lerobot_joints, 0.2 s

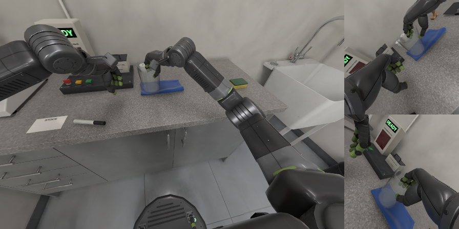R joints 77 21 -48 86 47 -63 16, 658 -28 135, 37 19 -91, 75 51 42, 27, tips 15 26 124, 21 68 125, 4 68 125, -12 68 122, -28 70 109. L joints 104 43 -80 106 67 -73 50, 551 122 139, 13 -4 -99, -95 28 -14, 37, tips 15 -20 124, 21 -73 125, 4 -73 125, -12 -74 122, -28 -75 109. Torso joints 237. Camera 122 -16 413, 66 -15 -74, -20 -98 2
{"right_j1.pos": 77.2, "right_j2.pos": 21.1, "right_j3.pos": -48.5, "right_j4.pos": 86.0, "right_j5.pos": 47.1, "right_j6.pos": -62.9, "right_j7.pos": 16.4, "right_grip.pos": 28, "right_thumb_x.pos": 15.0, "right_thumb_y.pos": 26.0, "right_thumb_z.pos": 124.2, "right_index_x.pos": 20.5, "right_index_y.pos": 67.6, "right_index_z.pos": 125.3, "right_middle_x.pos": 4.1, "right_middle_y.pos": 67.8, "right_middle_z.pos": 125.3, "right_ring_x.pos": -12.3, "right_ring_y.pos": 68.1, "right_ring_z.pos": 121.6, "right_little_x.pos": -27.6, "right_little_y.pos": 70.4, "right_little_z.pos": 109.0, "left_j1.pos": 104.4, "left_j2.pos": 42.8, "left_j3.pos": -80.3, "left_j4.pos": 106.3, "left_j5.pos": 67.1, "left_j6.pos": -73.0, "left_j7.pos": 50.2, "left_grip.pos": 39, "left_thumb_x.pos": 14.7, "left_thumb_y.pos": -20.4, "left_thumb_z.pos": 124.1, "left_index_x.pos": 21.1, "left_index_y.pos": -72.7, "left_index_z.pos": 125.3, "left_middle_x.pos": 3.7, "left_middle_y.pos": -72.8, "left_middle_z.pos": 125.3, "left_ring_x.pos": -12.4, "left_ring_y.pos": -73.7, "left_ring_z.pos": 121.7, "left_little_x.pos": -27.7, "left_little_y.pos": -75.2, "left_little_z.pos": 109.4, "t1.pos": 236.5}

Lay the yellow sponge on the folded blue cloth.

{"right_j1.pos": 81.0, "right_j2.pos": 20.4, "right_j3.pos": -47.2, "right_j4.pos": 84.5, "right_j5.pos": 49.7, "right_j6.pos": -66.2, "right_j7.pos": 15.6, "right_grip.pos": 39, "right_thumb_x.pos": 15.0, "right_thumb_y.pos": 21.5, "right_thumb_z.pos": 124.2, "right_index_x.pos": 20.5, "right_index_y.pos": 72.6, "right_index_z.pos": 125.3, "right_middle_x.pos": 4.1, "right_middle_y.pos": 72.4, "right_middle_z.pos": 125.3, "right_ring_x.pos": -12.3, "right_ring_y.pos": 73.0, "right_ring_z.pos": 121.6, "right_little_x.pos": -27.3, "right_little_y.pos": 75.1, "right_little_z.pos": 109.0, "left_j1.pos": 104.4, "left_j2.pos": 42.8, "left_j3.pos": -80.3, "left_j4.pos": 106.3, "left_j5.pos": 67.1, "left_j6.pos": -73.0, "left_j7.pos": 50.3, "left_grip.pos": 39, "left_thumb_x.pos": 14.8, "left_thumb_y.pos": -20.2, "left_thumb_z.pos": 124.1, "left_index_x.pos": 21.1, "left_index_y.pos": -71.9, "left_index_z.pos": 125.3, "left_middle_x.pos": 3.7, "left_middle_y.pos": -72.0, "left_middle_z.pos": 125.3, "left_ring_x.pos": -12.4, "left_ring_y.pos": -73.5, "left_ring_z.pos": 121.7, "left_little_x.pos": -27.7, "left_little_y.pos": -74.6, "left_little_z.pos": 109.4, "t1.pos": 236.6}
